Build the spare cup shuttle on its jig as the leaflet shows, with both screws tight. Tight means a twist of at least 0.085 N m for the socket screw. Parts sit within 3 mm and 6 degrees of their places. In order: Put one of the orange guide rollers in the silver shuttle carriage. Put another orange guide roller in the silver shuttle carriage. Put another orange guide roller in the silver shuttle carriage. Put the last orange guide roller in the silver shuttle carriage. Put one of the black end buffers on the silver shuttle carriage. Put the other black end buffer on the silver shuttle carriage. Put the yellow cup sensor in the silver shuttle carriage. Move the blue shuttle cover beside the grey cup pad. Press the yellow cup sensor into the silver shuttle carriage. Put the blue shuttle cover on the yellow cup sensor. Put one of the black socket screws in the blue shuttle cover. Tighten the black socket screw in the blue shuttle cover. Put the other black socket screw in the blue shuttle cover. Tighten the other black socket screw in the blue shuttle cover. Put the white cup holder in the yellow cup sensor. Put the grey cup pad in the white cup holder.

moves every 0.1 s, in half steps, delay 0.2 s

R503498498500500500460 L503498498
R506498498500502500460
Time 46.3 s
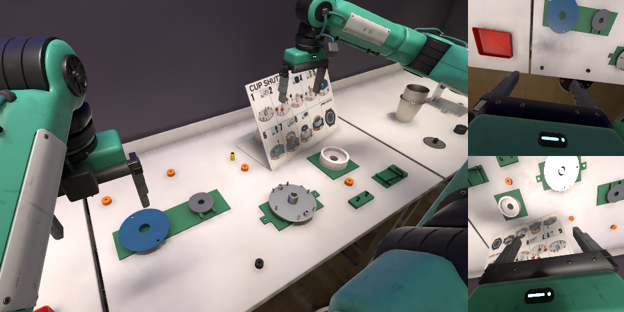C539 R547580420500600500412500453110e634555434 L452577314500600500588500547110e466562232

R508500497500502500460e506490501
R511500495500506500470e511482502
R517502493500510500500e515484504
R525504491500514500500e523486506
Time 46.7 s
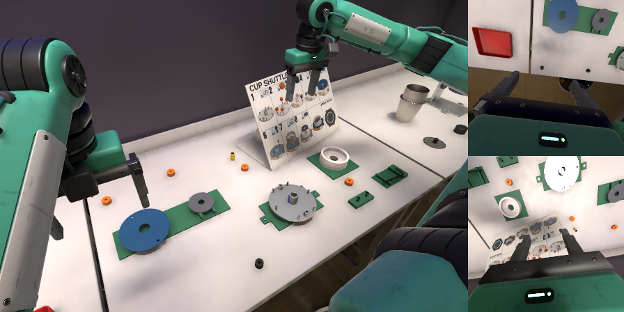C539 R547580420500600500411500454055e634555434 L452577314500600500588500547110e466562232

R533508488500516500500e533476507
R538512485500520500500e540472507
R541510482501526502500e543470507
R549514480500530500500e546482508
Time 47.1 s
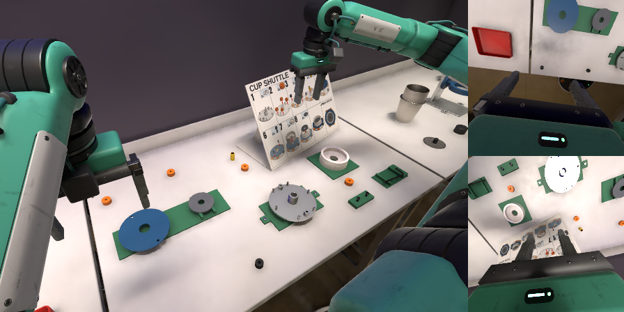C539 R551582418501600500407501463050e640551436 L452577314500600500588500547110e466562231

R557516477498532501500e546498508 L504498499
R558518476498534501500e545506506
R558518476500534500500
R557522477500536500500
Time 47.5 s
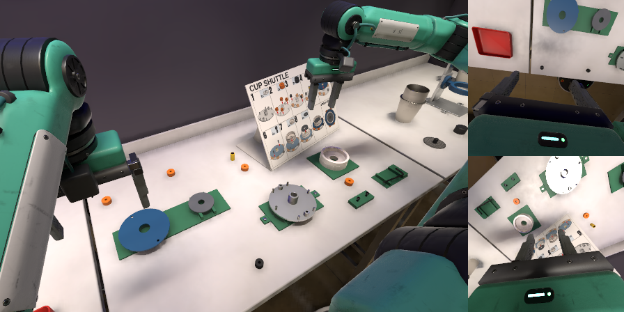C539 R562585414500600500401500486050e650546437 L452577314500600500588500547110e466561231

R556524480500536500500
R554530481499536498500
R553532482497536499500
R550536481498536501500
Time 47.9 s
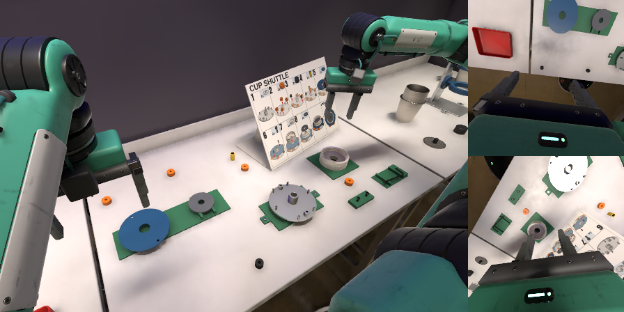C539 R573590410500600501400500509050e660548438 L452577314500600500588500547110e466562232

R548538485500534500500
R542542487500534500500
R537548487500536500500
R535552491500536500500
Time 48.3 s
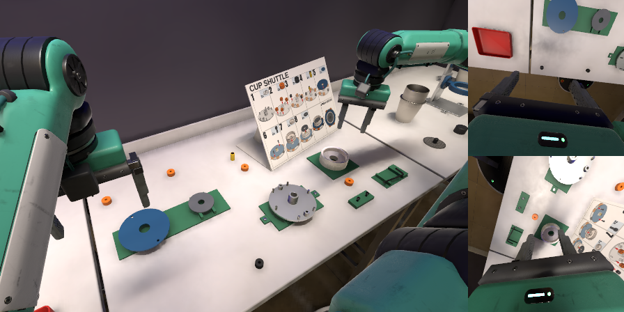C539 R584599406500600500407500538050e670552439 L452577314500600500588500547110e466562232

R534554494500534500500
R534552494500532500500
R529546493500530500500
R526538495500526500500
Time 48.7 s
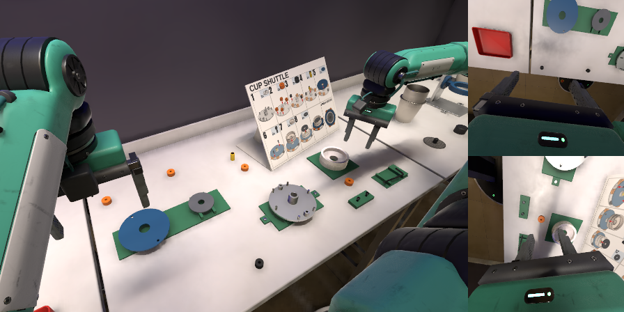C539 R591610404500600500420500561050e677558438 L452577314500600500588500547110e466562232

R521534496500522500500
R518528498500518500500e515508497
R513522498500514500500
R511514498500510500500
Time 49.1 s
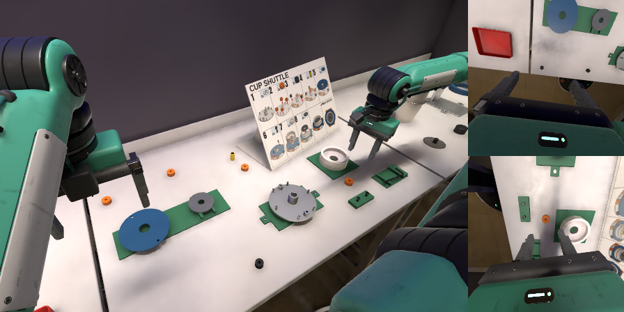C539 R595618403500600500432500573050e681563437 L452577314500600500588500547110e466562232

R508510497500506500500
R504504499500504500500
hold
hold
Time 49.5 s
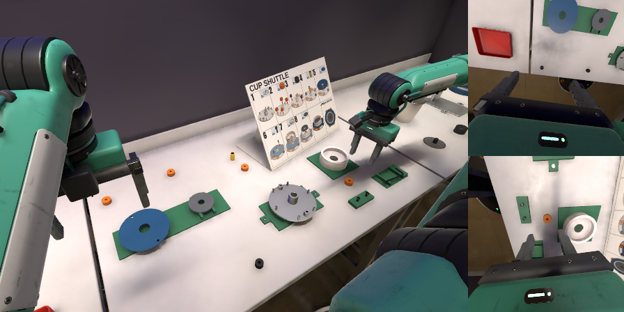C539 R597622403500600500438500579050e683564437 L452577314500600500588500547110e466562232

hold
hold
R504498499
R506498498
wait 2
R502500499501500502490
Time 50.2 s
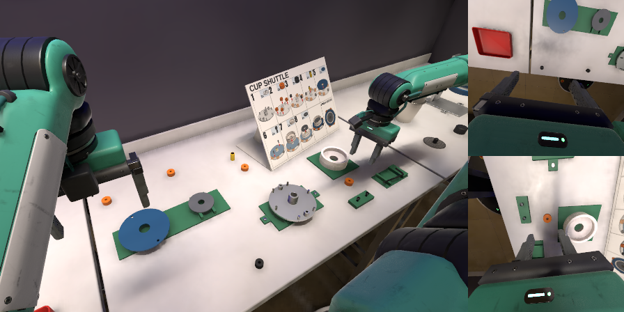C539 R597622403500600500439500579050e684564437 L452577314500600500588500547110e466562232

R500510500
R500524500
R500544500
R498558501
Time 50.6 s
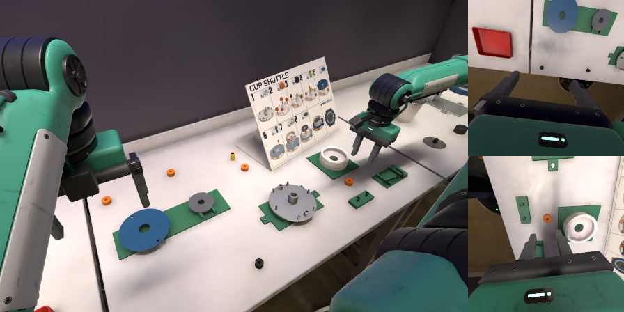C539 R597623403500600500439500579040e684565437 L452577314500600500588500547110e466562232

R497566499
R496564498
R498552497500500500500
R499532498
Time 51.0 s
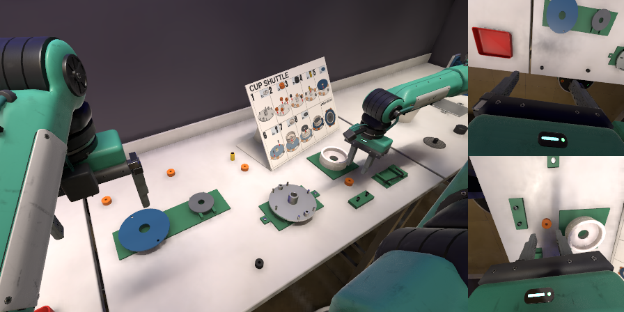C539 R596634403500600500439500579040e683571436 L452577314500600500588500547110e466562232

R502514499
hold
R502500499
hold
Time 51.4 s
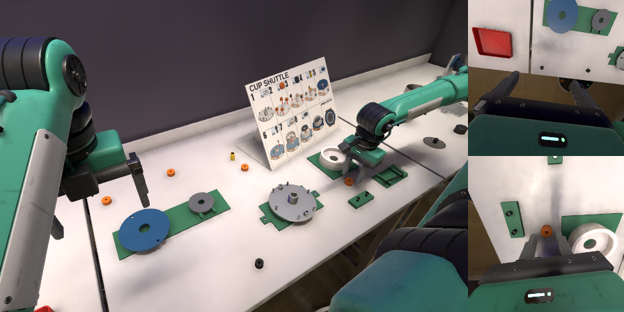C539 R595642403500600500439500579040e682576436 L452577314500600500588500547110e466562232

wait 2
R503504501
R501510502
R500518500
R501522497
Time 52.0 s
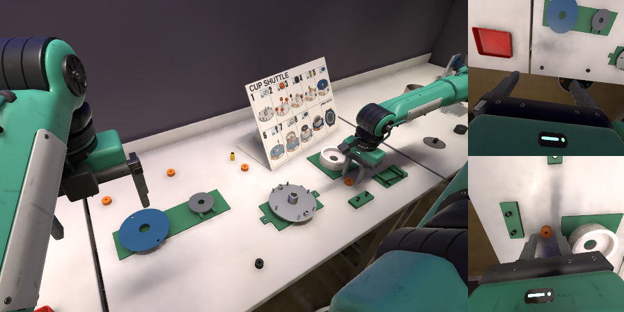C539 R595643403500600500439500579040e682576436 L452577314500600500588500547110e466562232

R502520499
R502514499
hold
hold
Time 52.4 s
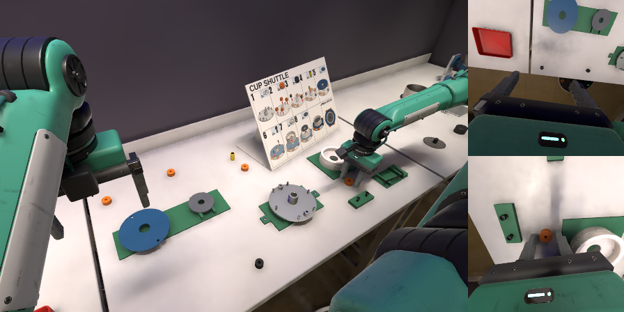C539 R595647403500600500439500579040e681578435 L452577314500600500588500547110e466562232

hold
R503498501500500500494
hold
R503500501500500500494
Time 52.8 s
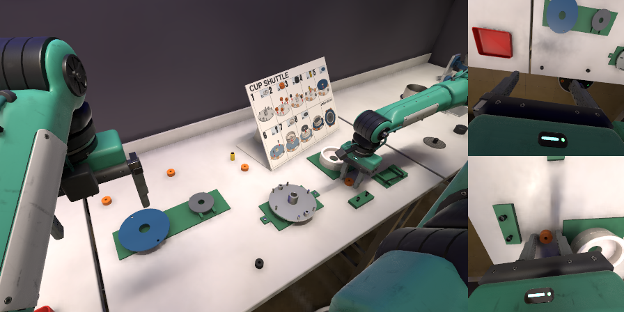C539 R595648403500600500439500579039e681579435 L452577314500600500588500547110e466562232

R502500499
R502500499500500500494
R502498499
R502498499500500500494
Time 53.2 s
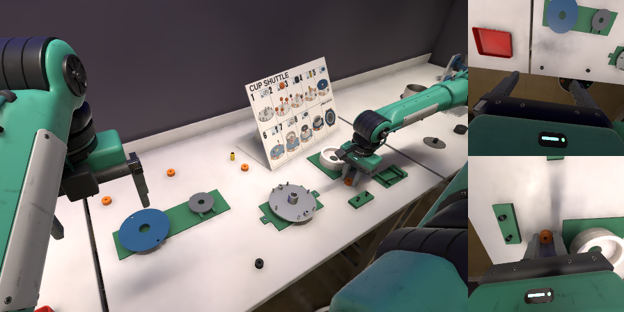C539 R595648403500600500439500579025e681579435 L452577314500600500588500547110e466562232

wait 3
R502492499
R502482499
R501464497e499476506
R499448496
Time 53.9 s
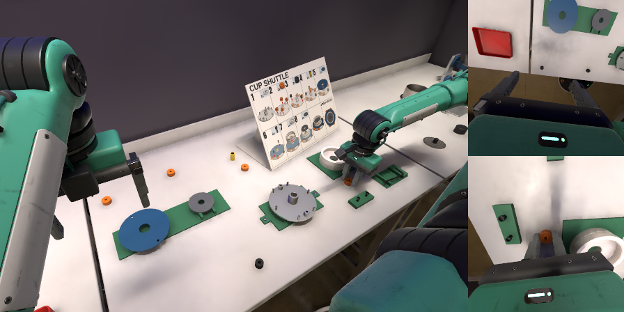C539 R595647403500600500439500579026e681579435 L452577314500600500588500547110e466562232

R493432490
R485426481
R465440465
R445460450
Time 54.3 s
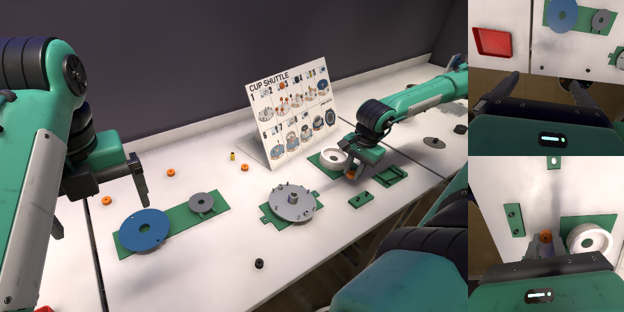C539 R594637402500600500439500579026e680573437 L452577314500600500588500547110e466562232

R431482440
R428494438
R428498435e395504493
R433496434
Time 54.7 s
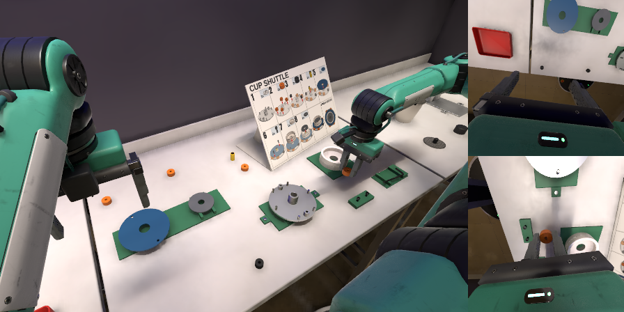C539 R583628393501600500439500579026e664571438 L452577314500600500588500547110e466562232

R436496437
R440498442
R448498450
R459498460
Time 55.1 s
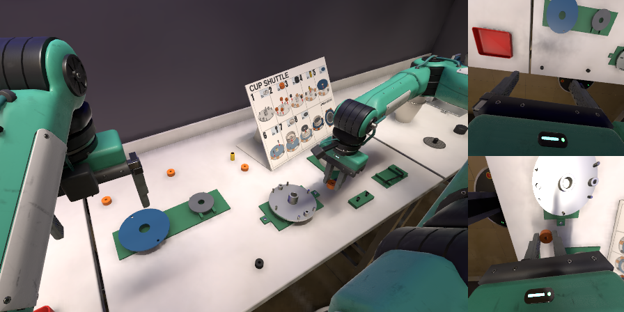C539 R568628379501600500439500579026e641571435 L452577314500600500588500547110e466561232

R472498473
R485500484
hold
R501498497
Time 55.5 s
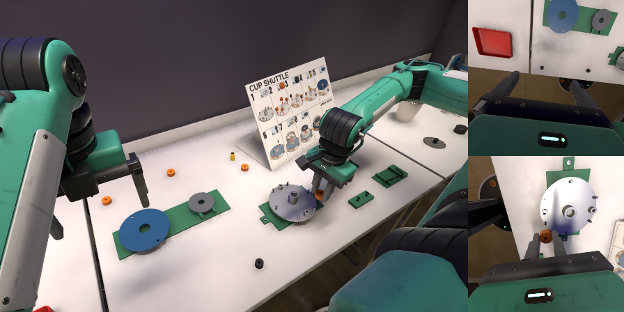C539 R559628371501600500439500579026e628572431 L452577314500600500588500547110e466561232

hold
hold
R503504501
R503512501
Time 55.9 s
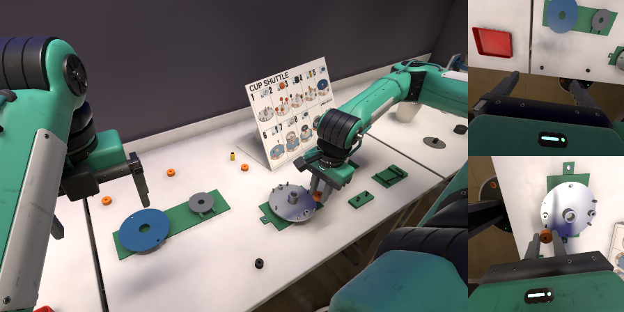C539 R557628370500600500439500579026e627573431 L452577314500600500588500547110e466561232

R504520499
R504526499
R504528499
R503526498
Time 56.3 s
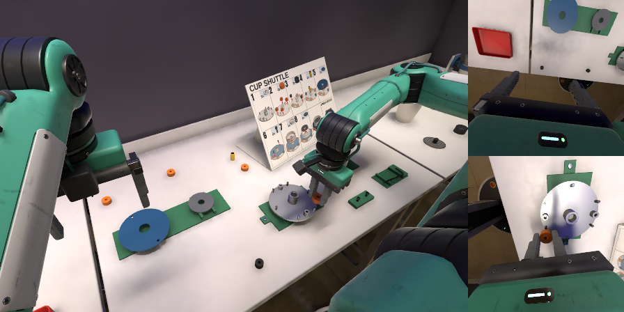C539 R557631370501600500439500579026e627574431 L452577314500600500588500547110e466561232

R503520498
R502514499
R503508501
hold
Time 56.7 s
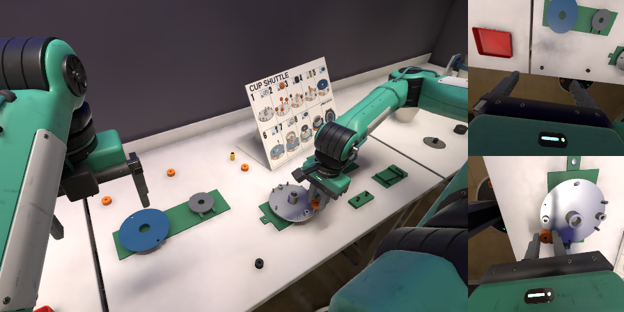C539 R557637370500600500439500579026e628577430 L452577314500600500588500547110e466561232

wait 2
R501498497
hold
R501500497
hold
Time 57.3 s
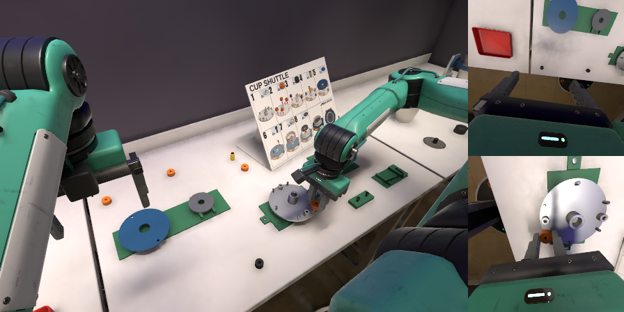C539 R557637370500600500439500579026e628578430 L452577314500600500588500547110e466561232

hold
R503498498
hold
R502498499
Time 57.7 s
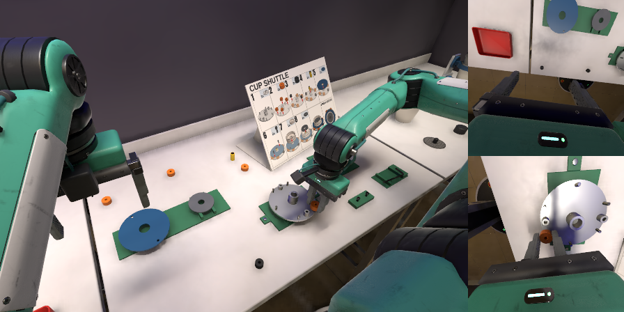C539 R557638370500600500439500579026e628578430 L452577314500600500588500547110e466561232

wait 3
R503500501
R503502501
R503504501
hold
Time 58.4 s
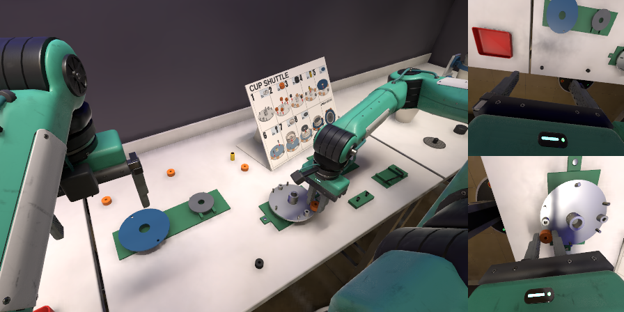C539 R557638370500600500439500579026e627578430 L452577314500600500588500547110e466561232

R502504499
R502506499
R502504499
R502502499
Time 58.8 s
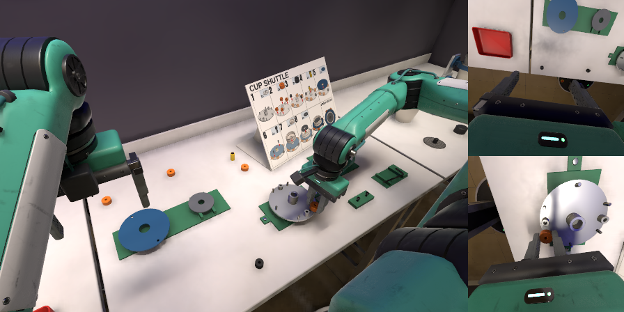C539 R557638370500600500439500579026e628578430 L452577314500600500588500547110e466561232

R502502499
R503502498
R502502499
R502504499
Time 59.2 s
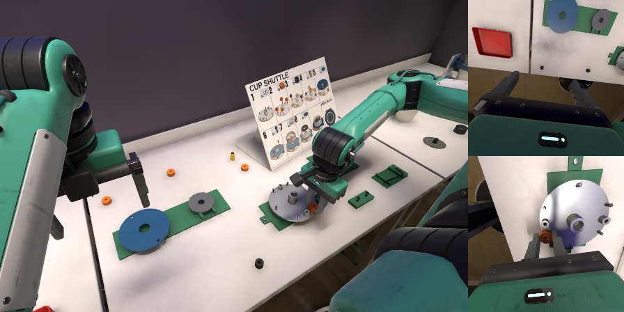C539 R557640370500600500439500579026e627579430 L452577314500600500588500547110e466561232

hold
R502502499
R503502501
R504504499
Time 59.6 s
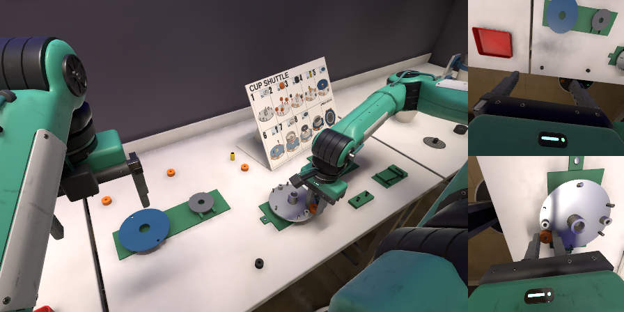C539 R557641370500600500439500579026e627580429 L452577314500600500588500547110e466561232

R504504499
hold
R502498499
hold
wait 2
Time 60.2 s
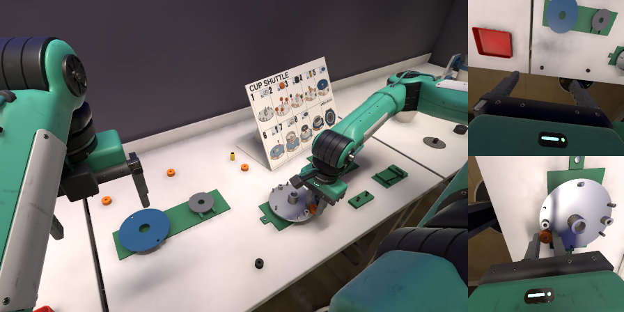C539 R557641370500600500439500579026e628580429 L452577314500600500588500547110e466561232

hold
hold
R504498499500500500514
R504498499500500500511
R502498499
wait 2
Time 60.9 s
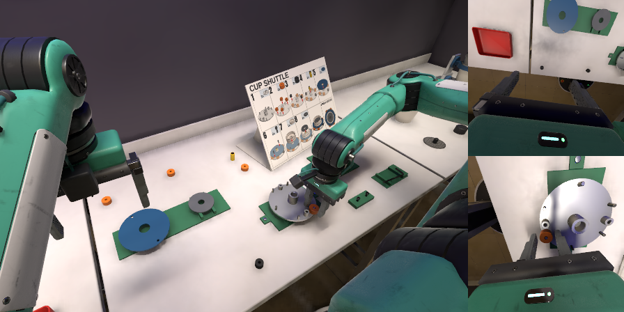C539 R557641370501600500439500579037e628580429 L452577314500600500588500547110e466561232

hold
R503496501
R502490499
R503478498
R504466499
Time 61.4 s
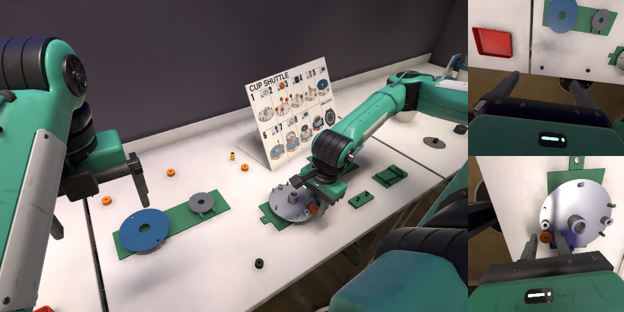C539 R557641370501600500439500579037e627580429 L452577314500600500588500547110e466561232

R507452500
R508436502
R523434509
R550444522
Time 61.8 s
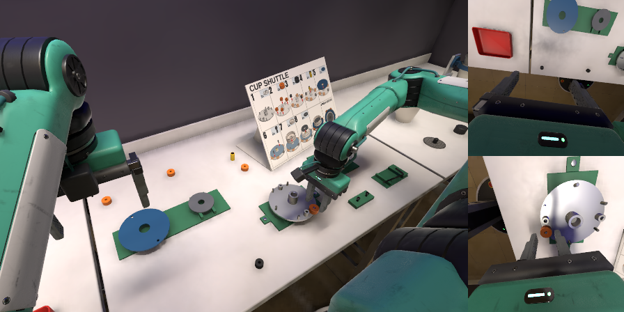C539 R557634370500600500439500579037e627576430 L452577314500600500588500547110e466561232

R574462532
R590482539
R597496541500500500500
R597498541
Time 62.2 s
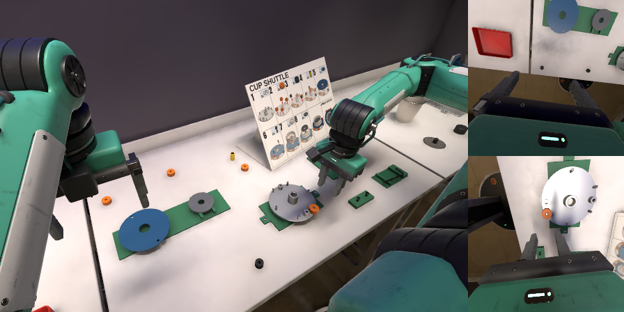C539 R566623374500600500439500579037e637570434 L452577314500600500588500547110e466561232

R596496540
R598498539
R596498540
R593498539
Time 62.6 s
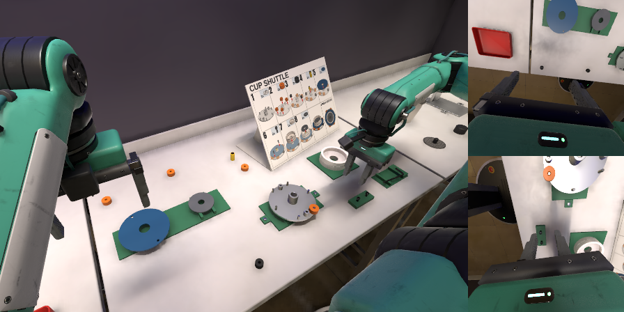C539 R584622382500600500439500579037e661569438 L452577314500600500588500547110e466562232

R589498537e619488481
R581500535e612484477
R570500530
R556500523
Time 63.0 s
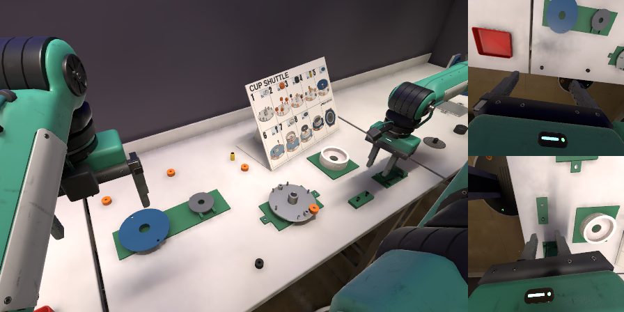C539 R606622391500600500439500579037e687567436 L452577314500600500588500547110e466561232

R542498516
R528500510
R516500506
R508498502
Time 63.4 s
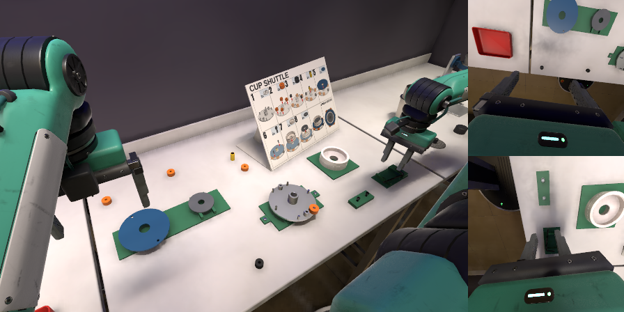C539 R617622396500600500439500579037e704566430 L452576314500600500588500547110e466562232

R504498499
hold
hold
hold
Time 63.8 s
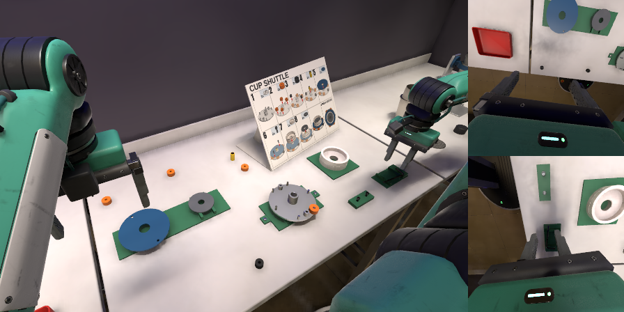C539 R620622397500600500439500579037e707565429 L452577314500600500588500547110e466562232

L502498499
L499500498
L496502498502500499500
L493504497503500498500
L491506497503502498500
L485506496505502497500
L482508495504502495500
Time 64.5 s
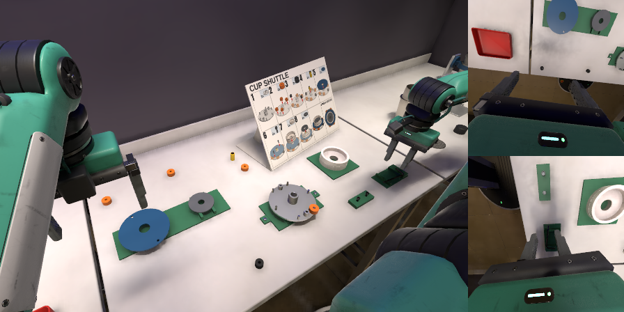C539 R620622397500600500439500579037e707565429 L451577314501600501588499547110e467562231

L481512496504502495500e503514501
L479516497507502496500e501518502
L477518498508502494500e503522498
L476522497508502494500e503518498
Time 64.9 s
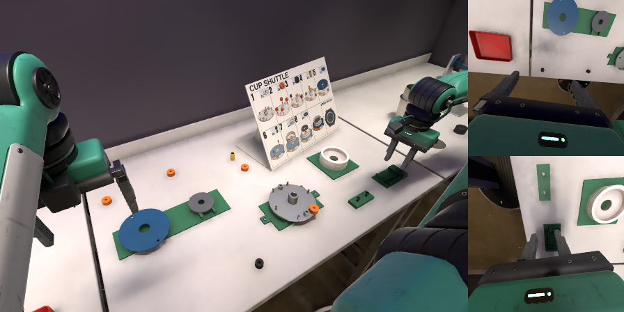C539 R620622397500600500439500579037e707565429 L446580314505600504589494545110e467564230

L474524498508504494500e501520504
L473528499508506494500e501524504
L471532503508506494500e501524504
L471536503510506493500e500524507
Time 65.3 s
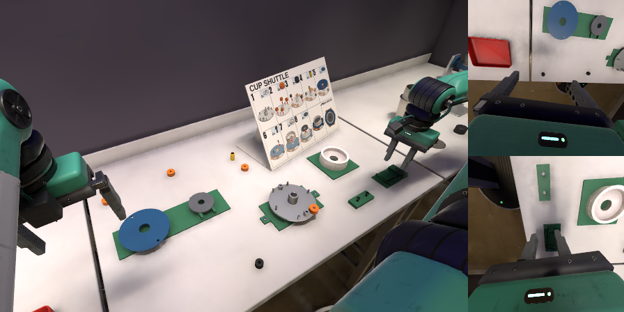C539 R620622397500600500439500579037e707565429 L441584313509599509589488543110e468569230

L470540505510506493500e499528510
L471544510511508495500e498534516
L473546513511510495500e498534518
L474548519513510494500e497534521
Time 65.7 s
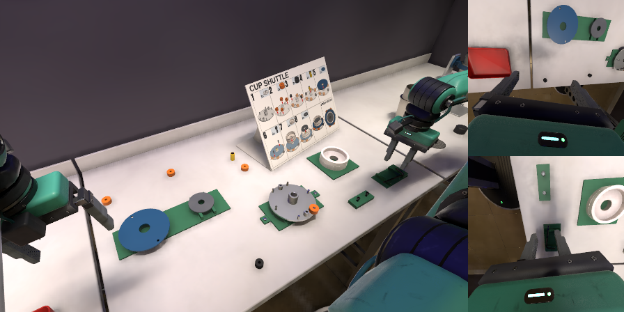C539 R620622397500600500439500579037e707565429 L434593314515598516591480537110e468575231

L475550524513512494500e495532525
L478554529511514495500e494532528
L479554533511514498500e493532533
L480554539512514499500e492532539
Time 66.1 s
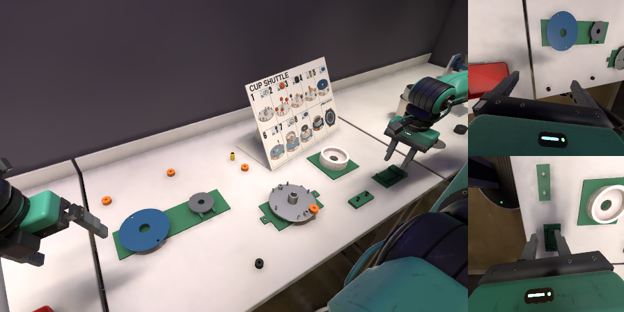C539 R620622397500600500439500579037e707565429 L428604318522595522592472528110e468583235

L484554544512516499500e492528542
L487554549510518501500e489526548
L489550555510520501500e488522551
L489544560509520503500e488520554
